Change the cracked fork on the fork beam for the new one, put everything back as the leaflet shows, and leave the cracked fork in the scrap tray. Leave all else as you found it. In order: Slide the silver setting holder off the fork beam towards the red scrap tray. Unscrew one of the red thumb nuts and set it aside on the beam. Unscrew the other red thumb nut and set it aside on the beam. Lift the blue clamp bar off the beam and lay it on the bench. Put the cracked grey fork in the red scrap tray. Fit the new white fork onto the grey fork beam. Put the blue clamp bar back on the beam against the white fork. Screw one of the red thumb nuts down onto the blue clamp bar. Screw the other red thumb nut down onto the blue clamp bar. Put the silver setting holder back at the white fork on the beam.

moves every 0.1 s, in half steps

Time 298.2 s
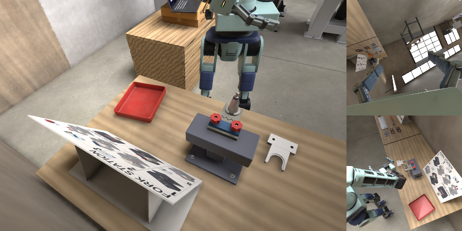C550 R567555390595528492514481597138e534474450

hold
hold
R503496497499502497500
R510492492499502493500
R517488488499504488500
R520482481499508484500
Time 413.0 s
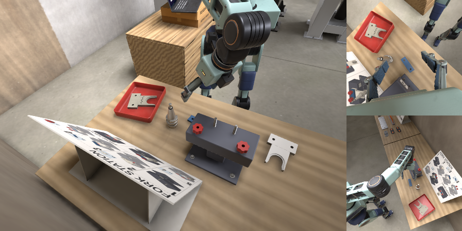C550 R515606363475589539585501552108e511523420

R581504462490536493500
R581504462491536496500
R579504462490538498500
R579504462490538498500e527516479
R578504463490536498500e527516479
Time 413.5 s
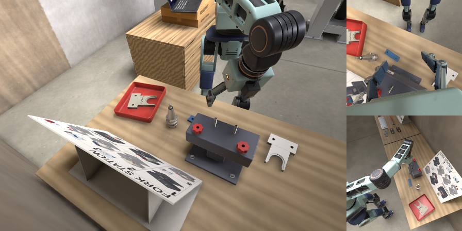C550 R537607353491593537598502518108e520527412

R579504462490536498500e529512480
R579502462489536499500
R582504461489538499500
R579504462489538499500
R579506462489538499500
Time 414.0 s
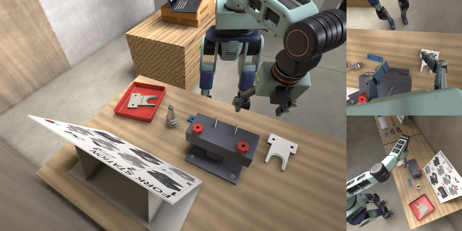C550 R559608342503596529599502483108e529529406

R579510462488536501500
R579518462488536501500
R577538463490536502500
R571560465491534500500
R555582470491526500500
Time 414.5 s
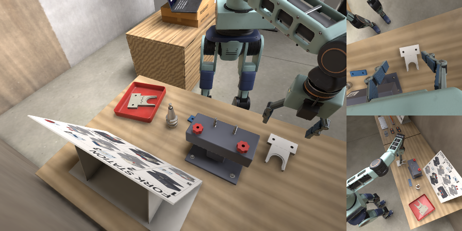C550 R581619332509598518586501449108e540534400

R535592481493516501500
R515580491496508500500
R506558496
R498530499
hold
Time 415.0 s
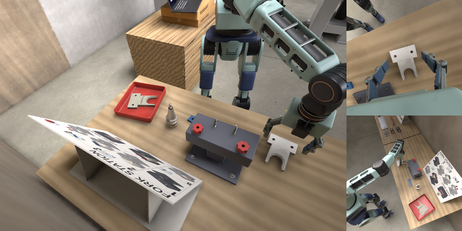C550 R585635330510598515583500444108e544543398

hold
hold
hold
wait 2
R503514503
R506528507
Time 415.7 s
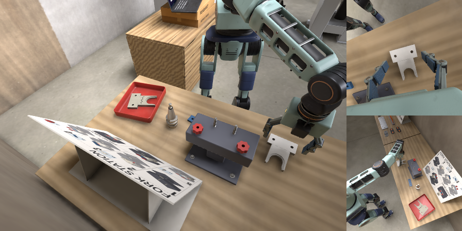C550 R585636330510598515583500444108e544543398

R506534507
R503532503
R500520500
hold
hold
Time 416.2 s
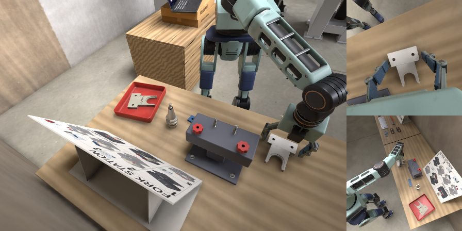C550 R585642331510598515583500444108e544546398

R502500501500500500471
hold
R500500500
hold
hold
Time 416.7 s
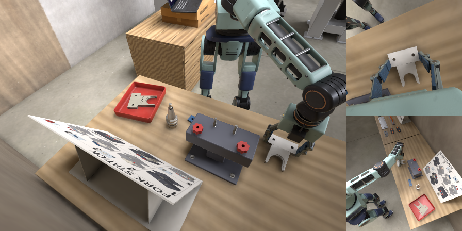C550 R585642331510598515583500444089e544546398

hold
hold
hold
R500482500
R500460500500498500500
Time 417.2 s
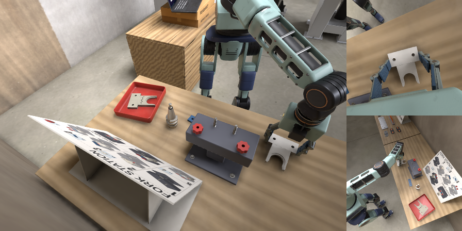C550 R585639331510598515583500444089e544546398

R497444503500492500500
R491440505500484500500e490474502
R487444505500474500500
R484458506502466501500
R484468506502464501500
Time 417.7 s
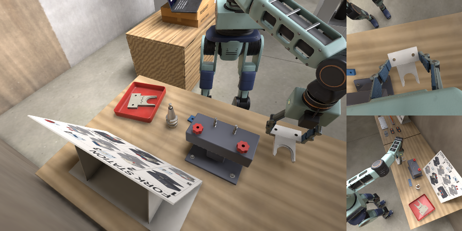C550 R582626332506598517593500464089e542538399

R483474508502464501500
R481476507500462500500
R481476507500462500500
R481476507500462500500
R483478508500464500500
